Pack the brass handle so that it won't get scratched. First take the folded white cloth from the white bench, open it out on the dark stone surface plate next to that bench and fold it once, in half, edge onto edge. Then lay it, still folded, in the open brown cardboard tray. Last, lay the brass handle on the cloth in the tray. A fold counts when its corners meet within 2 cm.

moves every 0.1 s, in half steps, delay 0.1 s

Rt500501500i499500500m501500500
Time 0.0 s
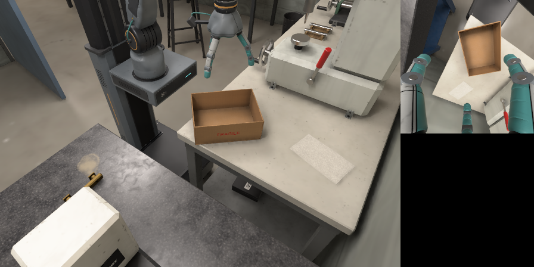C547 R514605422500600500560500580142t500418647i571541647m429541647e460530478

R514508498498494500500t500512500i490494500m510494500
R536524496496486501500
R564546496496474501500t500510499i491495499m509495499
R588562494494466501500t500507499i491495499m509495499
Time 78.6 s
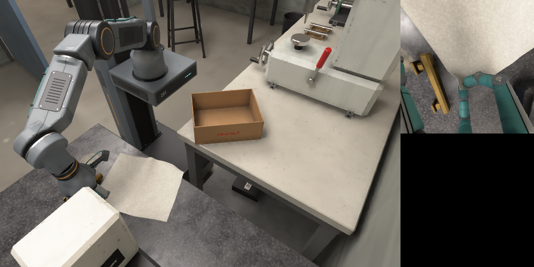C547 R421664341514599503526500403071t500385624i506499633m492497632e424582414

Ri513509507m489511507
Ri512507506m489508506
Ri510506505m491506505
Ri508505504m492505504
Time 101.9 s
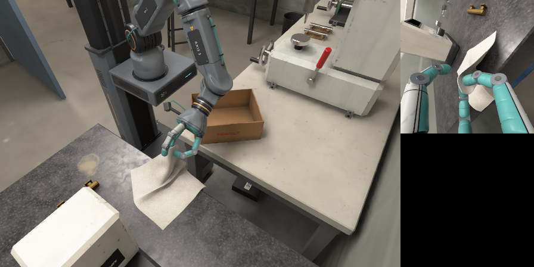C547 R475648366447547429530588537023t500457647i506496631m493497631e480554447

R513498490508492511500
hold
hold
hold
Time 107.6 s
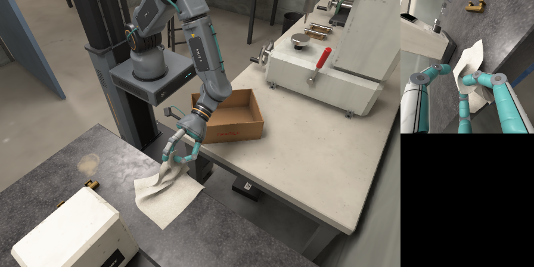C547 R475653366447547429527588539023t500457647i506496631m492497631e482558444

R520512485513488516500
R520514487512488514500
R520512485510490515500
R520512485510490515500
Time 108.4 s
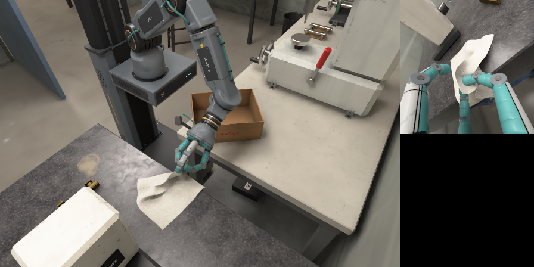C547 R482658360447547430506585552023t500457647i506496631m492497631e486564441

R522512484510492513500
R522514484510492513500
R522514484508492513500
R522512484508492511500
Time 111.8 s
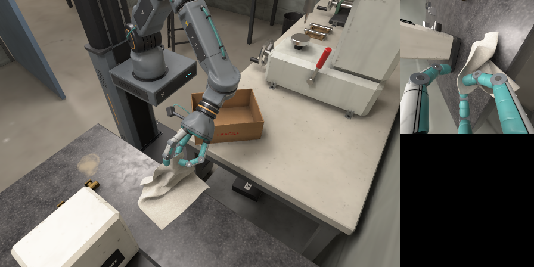C547 R480640353451561437556577531023t500457647i506496631m492497631e476554445

R484462501496522474500
R486462500498522474500
R486460500498522474500
R486460500498522476500
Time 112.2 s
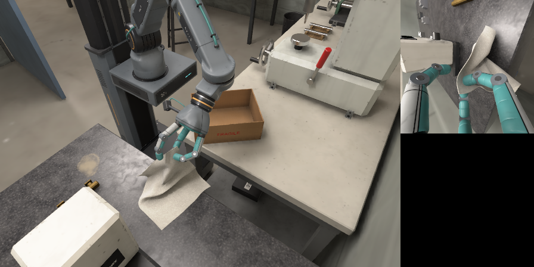C547 R478634354453566442570568522023t500457647i506496631m493497631e472550447

R486460500498522476500
R486460500498522474500
R484462501498522474500
R484460501498522474500
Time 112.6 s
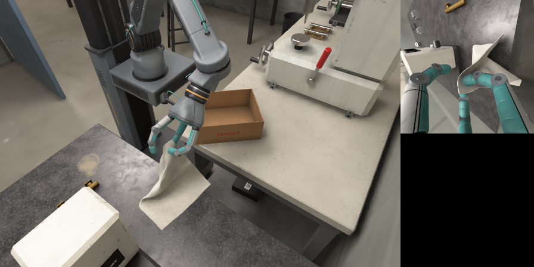C547 R476628354456572447581558511023t500457647i506497631m493497631e468547448

R486460502498522474500
R486460502500522474500
R486460502500522474500
R486458502500522474500
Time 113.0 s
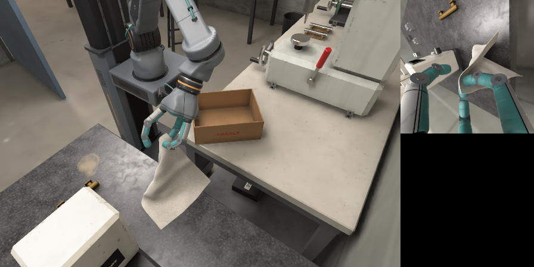C547 R474622354460578451589545500023t500457647i506497631m493497631e465545450

R486458502500522476500
R486458502502524475500
R488456504502524475500
R488454504504524477500
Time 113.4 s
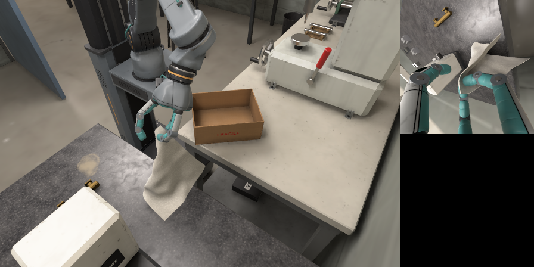C547 R472616354466583456594532488022t500457647i506497631m493497631e461543451

R489454506504524477500
R491452506507524479500
R489452508509524478500
R491450509509524478500
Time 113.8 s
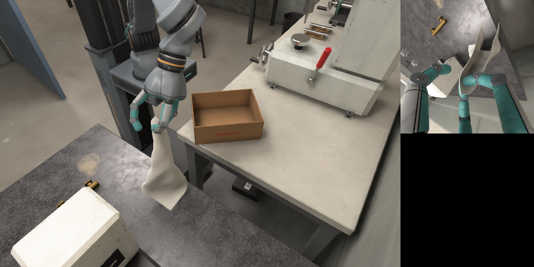C547 R470608355472588462595520476022t500457647i506497631m493496631e458542451

R493450509511524478500
R493450509511526478500
R493450509511526480500i487498490
R493450509511526480500
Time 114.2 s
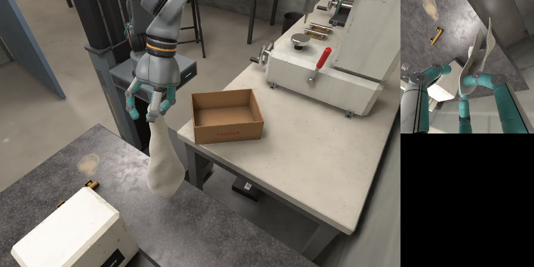C547 R469601357478593471593510463022t500457647i506497631m493496631e456543449

R493448509511524480500
R493452509509522482500
R493460507510520484500
R495474505506514489500
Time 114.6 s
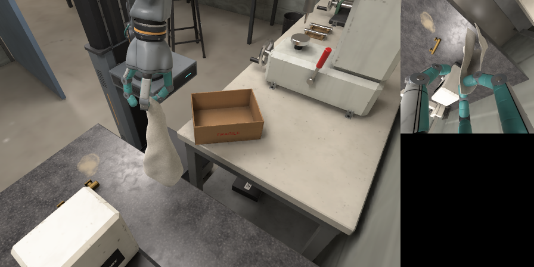C547 R468593358485597479587503451022t500457647i506498631m493496631e455545446

hold
hold
hold
R500498502
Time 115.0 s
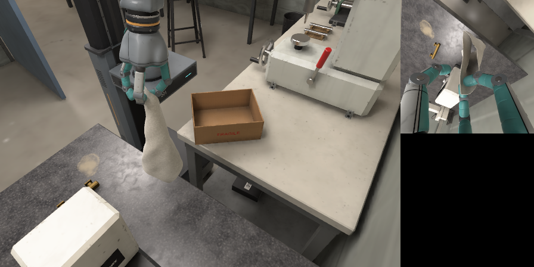C547 R468589359489598482584500446022t500457647i506498631m493496631e454546444

hold
hold
Ri487498490
R500498502
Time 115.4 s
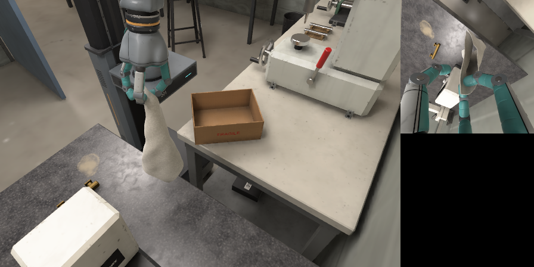C547 R468589359489598483584500446022t500457647i506498631m493496631e454546444

hold
hold
hold
hold
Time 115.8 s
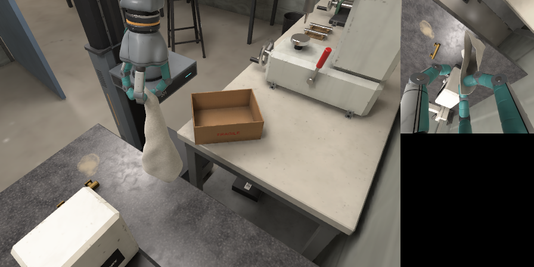C547 R468589359489598483584500446022t500457647i506498631m493496631e454546444

R510504515505506495500
R523512529509514493500
R535518541514522488500
R540522548518526485500
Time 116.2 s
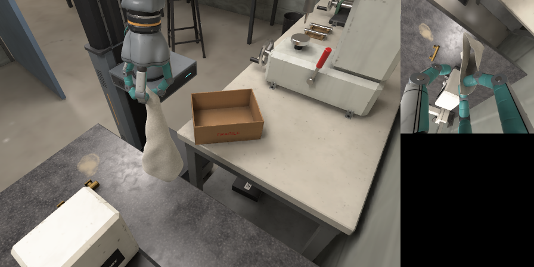C547 R469590361490598485582500443022t500457647i506498631m493496631e454546444

R542526548520526483500
R540530546522526482500
R535534539522524482500
R527538532523522482500
